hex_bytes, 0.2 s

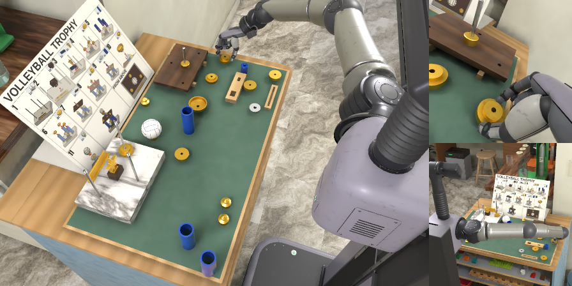R 31 838 924, -17 93 -34, -89 0 46, 21, tips 13 15 105, 12 59 105, 5 38 53, -8 35 47. Base. Camera 866, 0 83 56, 100 1 0

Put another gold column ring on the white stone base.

84780274D800800800EF880080080080080080080080080080080D7F7800800800
